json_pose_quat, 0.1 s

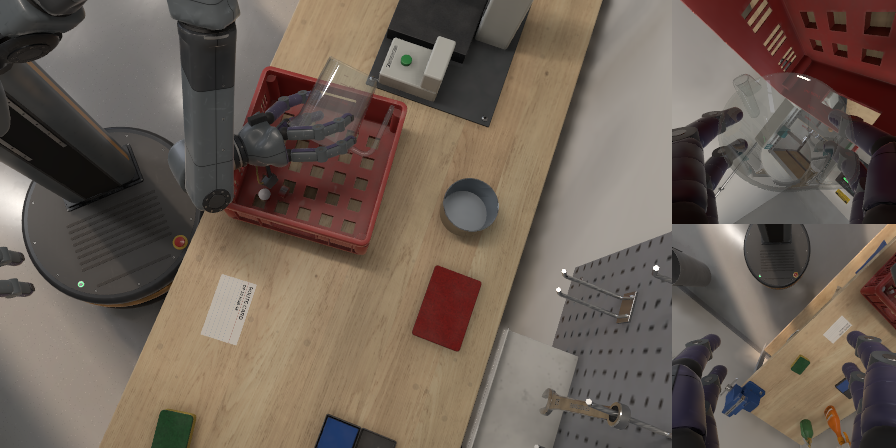R 450 51 433, 0 0 -100, 0 100 0, 151, tips 22 -87 176, 22 87 176, -22 87 176, -22 -87 176. L 314 640 169, -4 97 -23, -79 -17 -59, 105, tips 22 64 176, 22 -60 176, -22 -58 176, -22 63 176. Camera 715 472 1183, -20 9 -97, 41 91 0
{"right": {"position": [0.450, 0.051, 0.433], "rotation": [0.001, 0.000, -1.000, 0.000], "gripper": 0.151, "thumb": [0.022, -0.087, 0.176], "index": [0.022, 0.087, 0.176], "middle": [-0.022, 0.087, 0.176], "ring": [-0.022, -0.087, 0.176]}, "left": {"position": [0.314, 0.640, 0.169], "rotation": [0.550, -0.711, 0.333, 0.284], "gripper": 0.105, "thumb": [0.022, 0.064, 0.176], "index": [0.022, -0.060, 0.176], "middle": [-0.022, -0.058, 0.176], "ring": [-0.022, 0.063, 0.176]}}

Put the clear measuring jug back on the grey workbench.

{"right": {"position": [0.449, 0.050, 0.433], "rotation": [0.000, 0.000, -1.000, 0.000]}, "left": {"position": [0.331, 0.635, 0.181], "rotation": [0.577, -0.742, 0.294, 0.173], "gripper": 0.090, "thumb": [0.022, 0.042, 0.177], "index": [0.022, -0.017, 0.170], "middle": [-0.022, -0.018, 0.171], "ring": [-0.022, 0.019, 0.171]}}
